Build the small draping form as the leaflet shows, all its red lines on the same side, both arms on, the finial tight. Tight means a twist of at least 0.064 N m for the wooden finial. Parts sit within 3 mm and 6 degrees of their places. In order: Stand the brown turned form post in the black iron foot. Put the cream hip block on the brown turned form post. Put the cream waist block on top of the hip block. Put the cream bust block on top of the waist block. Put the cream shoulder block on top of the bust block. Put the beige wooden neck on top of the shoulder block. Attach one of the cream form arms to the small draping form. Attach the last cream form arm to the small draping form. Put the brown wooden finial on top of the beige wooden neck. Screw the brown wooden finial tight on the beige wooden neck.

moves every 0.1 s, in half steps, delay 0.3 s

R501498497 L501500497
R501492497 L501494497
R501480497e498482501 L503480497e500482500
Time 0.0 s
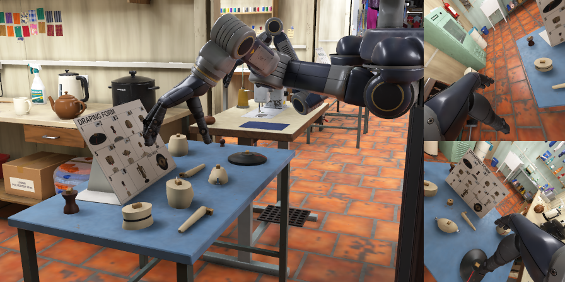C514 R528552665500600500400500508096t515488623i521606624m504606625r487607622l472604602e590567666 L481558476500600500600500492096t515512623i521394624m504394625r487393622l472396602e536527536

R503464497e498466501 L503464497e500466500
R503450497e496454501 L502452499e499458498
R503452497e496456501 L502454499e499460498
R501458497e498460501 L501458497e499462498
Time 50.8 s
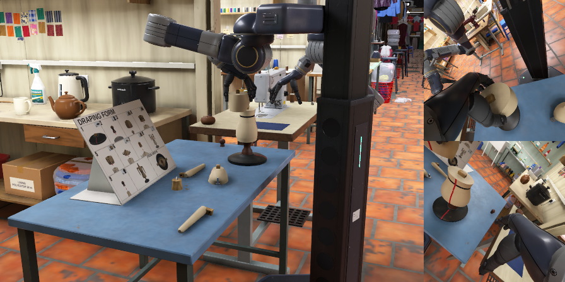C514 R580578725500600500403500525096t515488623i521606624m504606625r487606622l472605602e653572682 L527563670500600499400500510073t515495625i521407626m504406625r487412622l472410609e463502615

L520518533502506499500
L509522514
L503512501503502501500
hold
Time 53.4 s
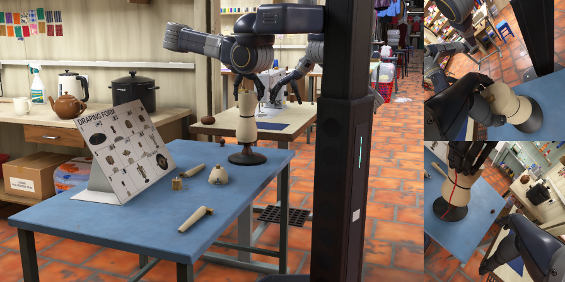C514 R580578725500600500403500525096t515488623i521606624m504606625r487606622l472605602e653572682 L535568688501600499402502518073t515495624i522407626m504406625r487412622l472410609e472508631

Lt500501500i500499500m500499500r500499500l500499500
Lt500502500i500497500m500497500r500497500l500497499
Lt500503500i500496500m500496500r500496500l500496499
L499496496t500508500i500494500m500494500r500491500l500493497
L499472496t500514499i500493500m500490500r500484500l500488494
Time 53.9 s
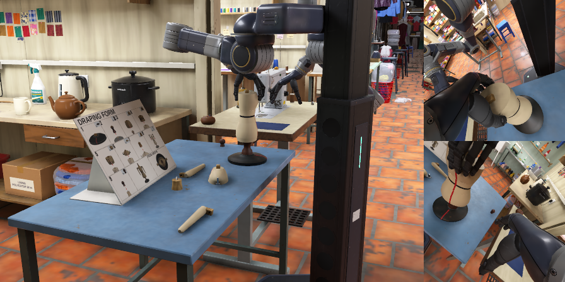C514 R580578725500600500403500525096t515488623i521606624m504606625r487606622l472605602e653572682 L535568688501600499402502517077t515497624i522406625m504405625r487411622l472409609e472508631

L501448496500502500500i500494499
L501438496i499496499
L499442492500506500500t500499500i499500500m500501500r500501500l500499500
L491460480500522500500l500501501
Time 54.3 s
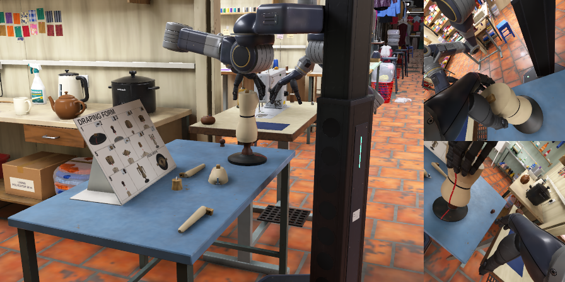C514 R580578725500600500403500525096t515488623i521606624m504606625r487606622l472605602e653572682 L535564688501600499402502518096t515509624i522397625m504396625r487397622l472399604e472505631

L482480464500538500500
L473496450500550500500
L468506441500556500500
L468510437500560500500
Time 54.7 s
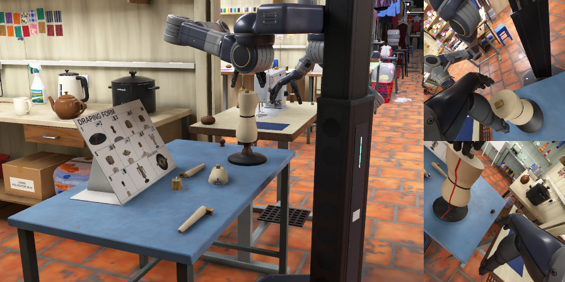C514 R580578725500600500403500525096t515488623i521606624m504606625r487606622l472605602e653572682 L534554685501600499404501529096t515510624i521396625m504396625r487396622l472397603e473502630

L468512437501562502500
L467516439501560502500
L468522441500560500500e497492492
L468530443498562501500e500482494
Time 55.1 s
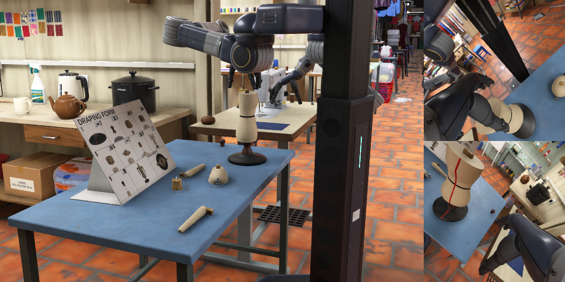C514 R580578725500600500403500525096t515488623i521606624m504606625r487606622l472605602e653572682 L527555673501600499425501566096t515509624i521397625m504396625r487396622l472397603e471503629

L471534444499560503500e502476493
L471536446500560500500e502478493
L472538448500560500500
L475542449500560500500e500492494
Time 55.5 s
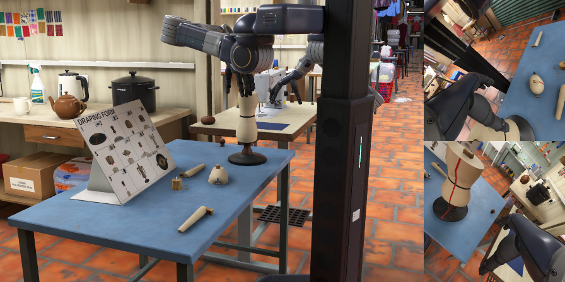C514 R580578725500600500403500525096t515488623i521606624m504606625r487606622l472605602e653572682 L520561661500600499463501593096t515509624i521397625m504396625r487396622l472397603e471500627

L476546449500560500500e503484495
L475546451500560500500e501492496
L476546453500560500500e494506496
L479548456500560500500
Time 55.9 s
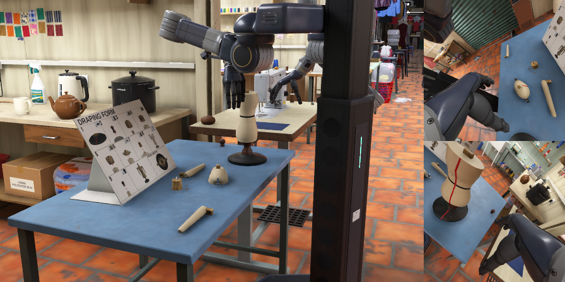C514 R580578725500600500403500525096t515488623i521606624m504606625r487606622l472605602e653572682 L514570650500600500508500600096t515509624i521397625m504396625r487396622l472397603e470498625

L480550460500560500500
L483552461500560500500
L483554461500560500500
L484556465500560500500
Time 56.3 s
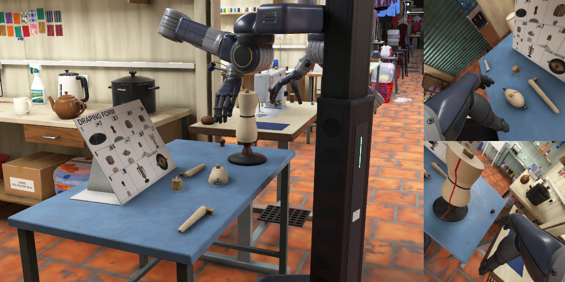C514 R580578725500600500403500525096t515488623i521606624m504606625r487606622l472605602e653572682 L509581641500600500552500586096t515509624i521397625m504396625r487396622l472397603e469500625

L488558470500560500500
L488560477500560500500e500536513
L489562480502558499500e500542513
L490560484502554499500e505536515
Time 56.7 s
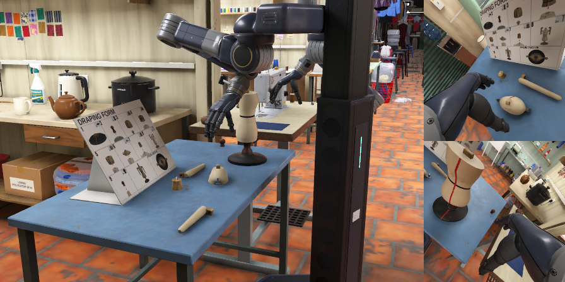C514 R580578725500600500403500525096t515488623i521606624m504606625r487606622l472605602e653572682 L505593634500600500585500553096t515510624i521397625m504396625r487396622l472397603e469505627

L494556489501550502500
L497548492501542502500
L501536496500530500500
L501520497502514499500
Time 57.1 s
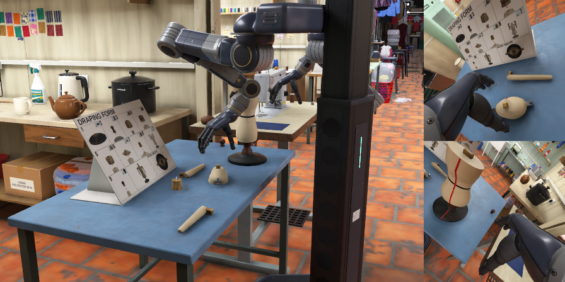C514 R580578725500600500403500525096t515488623i521606624m504606625r487606622l472605602e653572682 L503607630501600500599499513096t515510624i521397625m504396625r487396622l472397603e470513631

L499506498502504499500
hold
hold
L502520499501498502500
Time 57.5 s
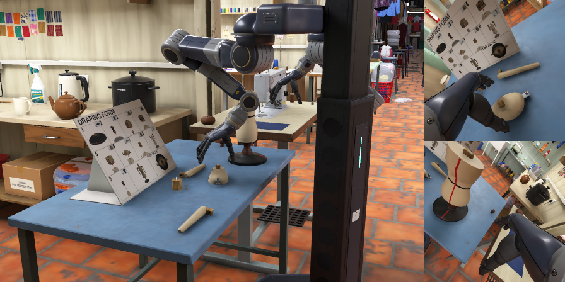C514 R580578725500600500403500525096t515488623i521606624m504606625r487606622l472605602e653572682 L503613630501600500600500494096t515510624i521397625m504396625r487396622l472397603e472516633

L504540501
L504546501e506548506
L502544499e494552489
L501540497e486556477
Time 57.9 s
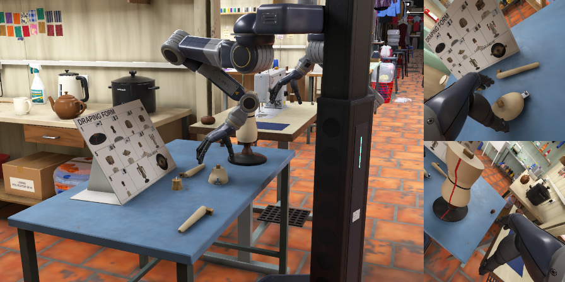C514 R580578725500600500403500525096t515488623i521606624m504606625r487606622l472605602e653572682 L503617630500600500600500495096t515510624i521397625m504396625r487396622l472397603e473520634

L501534496t500493501i500505501m500504500r500503500l500503502e487552473
L501524497500500500500t500485501i500513501m500512500r500511500l500509504e489534479
L499512498i500512500m500512500l500509504e494516487
Lt500489500i500509499m500512500r500511499l500507503
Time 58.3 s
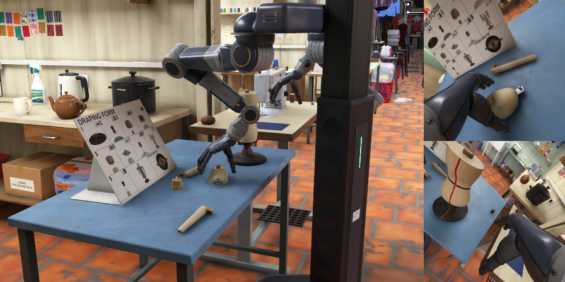C514 R580578725500600500403500525096t515488623i521606624m504606625r487606622l472605602e653572682 L504626630500600500600500495096t515509624i521397625m504396625r487396622l472397603e471532631

Lt500489500i500509500m500512500r500511500l500509503
Lt500494500i500511500m500512500r500511500l500511502
Lt500499500i501500500m500505500r500511500l500508501
L502496499500498500500t500492500i500501500m500499500r500503500
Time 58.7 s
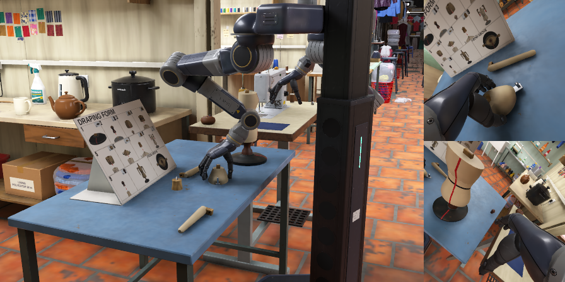C514 R580578725500600500403500525096t515488623i521606624m504606625r487606622l472605602e653572682 L504628630500600500600500495068t515494625i521412625m504411625r487409622l472407608e470534629

L502478499500490500500t501482499i500503500m500500499
L503454501500476500500t501476497i500509499m500503499r500499500
L507436508500458500500t501480497i500511499m500506499r501504499
L509428514500446500500t500481497i500513499m500508499l500501500
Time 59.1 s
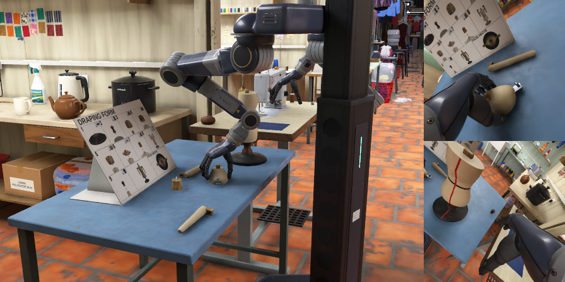C514 R580578725500600500403500525096t515488623i521606624m504606625r487606622l472605602e653572682 L504628630500600500600500496062t515491625i521414626m504414626r487419622l472417609e470533629

L512426517500440500500i499514499m500509499e488474489
L514426523500438500500m500508499r500504500e501448510
L515426527500438500500i500512499m500507499e514418523
L517426530500438500500e514416516
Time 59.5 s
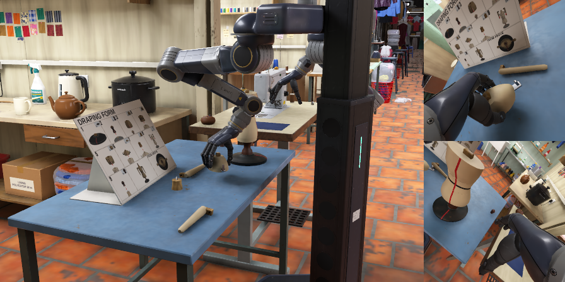C514 R580578725500600500403500525096t515488623i521606624m504606625r487606622l472605602e653572682 L505613632500600500596500529060t516489624i521414625m504414625r488418621l472417609e467528626

L517428532500436500500e513422508
L517430532500436500500e511436501
L517430530500438500500e511434496
L517432530502438499500e508444491
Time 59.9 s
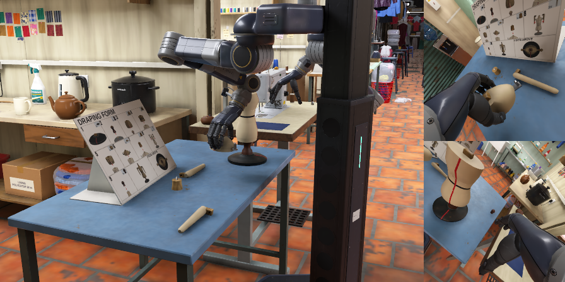C514 R580578725500600500403500525096t515488623i521606624m504606625r487606622l472605602e653572682 L508597639499600500572501570059t516489624i521415625m504415625r487419622l472418609e470511629

L517430532502438499500t499479497i499511500r500504500e502460487
L517430530500438500500
L517430532500438500500
L520432535500438500500
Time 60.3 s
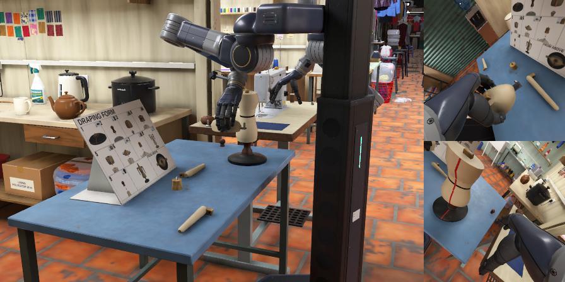C514 R580578725500600500403500525096t515488623i521606624m504606625r487606622l472605602e653572682 L512582646499600500532500595059t516489624i521415625m504415625r487419622l472418609e471499628

L521436537500438500500e499488490
L522440541502438499500e499492490
L524444547502438499500
L525448551500438500500
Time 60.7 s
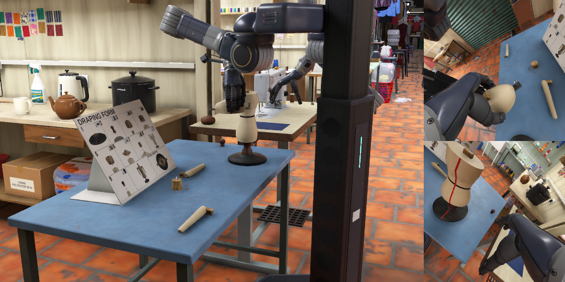C514 R580578725500600500403500525096t515488623i521606624m504606625r487606622l472605602e653572682 L516567654499600499485501599059t515489624i521415625m504415625r487419622l472418609e471495625

L531456555500438500500
L534466558502438499500
L535480560502440499500e504506511
L534490563502440499500t498480497m501506499e501518515
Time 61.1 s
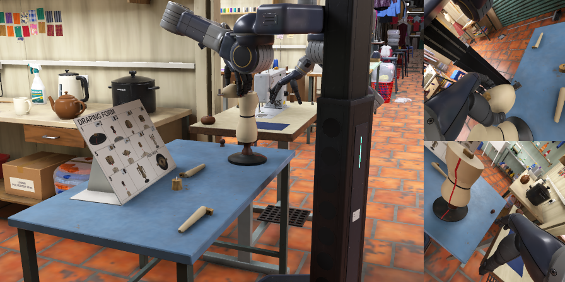C514 R580578725500600500403500525096t515488623i521606624m504606625r487606622l472605602e653572682 L522555665500600499441501581059t515489624i521415625m504415625r487419622l472418609e473492625

L534500563502440499500
L532504559502446499500
L525510544502460499500
L518514528500472500500
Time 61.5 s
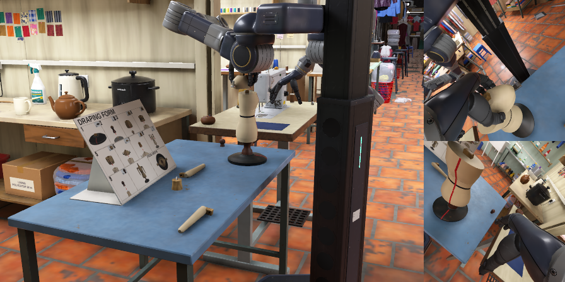C514 R580578725500600500403500525096t515488623i521606624m504606625r487606622l472605602e653572682 L530551679500600499411501546059t514489624i521415625m504415625r487419622l472418609e474493628

L508510512
L503504501502496499500
Lt501479497r501504499
hold
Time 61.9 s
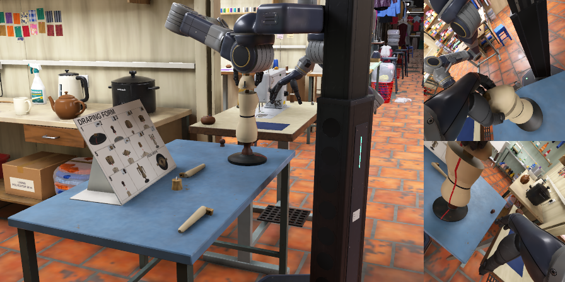C514 R580578725500600500403500525096t515488623i521606624m504606625r487606622l472605602e653572682 L535553688501600499402501519059t514489624i521415626m504415625r487419622l472418609e476494630

L499498496
L496502495
L494504494499502498500
L494508496
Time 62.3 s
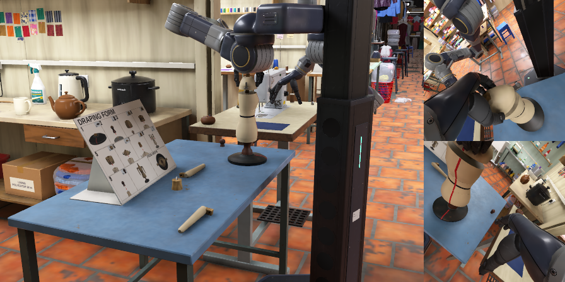C514 R580578725500600500403500525096t515488623i521606624m504606625r487606622l472605602e653572682 L535554688501600499402501519059t514489624i521415626m504415625r487419621l472418609e475494629

L497510497
L499510498
L501510497
L501510497
